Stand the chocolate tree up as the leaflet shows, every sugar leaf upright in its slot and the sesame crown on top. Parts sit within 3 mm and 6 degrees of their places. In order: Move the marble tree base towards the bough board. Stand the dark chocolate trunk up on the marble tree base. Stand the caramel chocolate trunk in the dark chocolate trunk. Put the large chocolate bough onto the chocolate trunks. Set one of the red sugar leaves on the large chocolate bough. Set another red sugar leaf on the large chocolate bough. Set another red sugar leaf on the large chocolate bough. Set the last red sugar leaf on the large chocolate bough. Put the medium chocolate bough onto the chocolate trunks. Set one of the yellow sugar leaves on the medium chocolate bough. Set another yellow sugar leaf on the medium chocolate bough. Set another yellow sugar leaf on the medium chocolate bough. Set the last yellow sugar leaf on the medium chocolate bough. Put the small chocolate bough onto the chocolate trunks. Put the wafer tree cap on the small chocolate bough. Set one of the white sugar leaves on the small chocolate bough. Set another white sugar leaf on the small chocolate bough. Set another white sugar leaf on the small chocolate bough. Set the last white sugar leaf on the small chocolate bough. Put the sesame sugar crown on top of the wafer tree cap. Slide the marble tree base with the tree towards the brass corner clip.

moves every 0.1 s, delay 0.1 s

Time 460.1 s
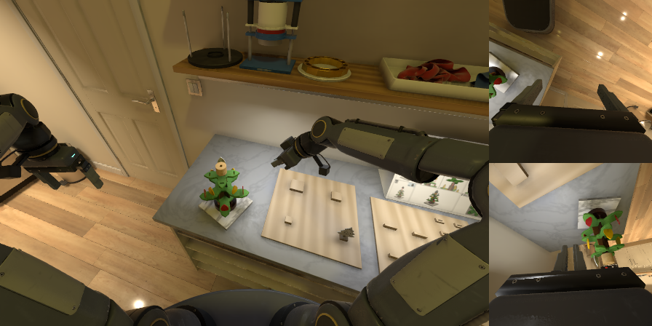C545 R532620370458582539434501425010e581541278 L384610336500600500400500497110e422540269

R532508496500516500500
R531508496500516500500
R531508496500517500500
R532508497500517499500
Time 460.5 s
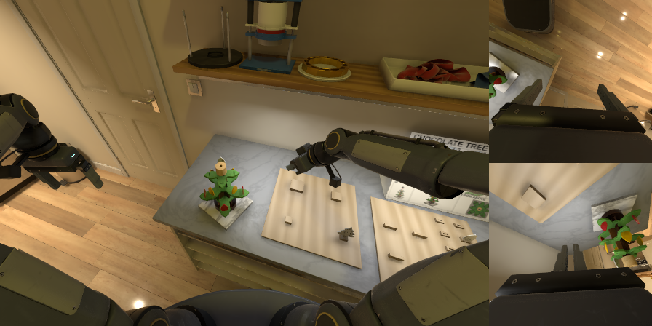C545 R545624369468582548417501443010e582540272 L384610336500600500400500497110e422540269

R533508499500517499500
R533508499500517500500
R534508498500517500500
R535508498500517500500
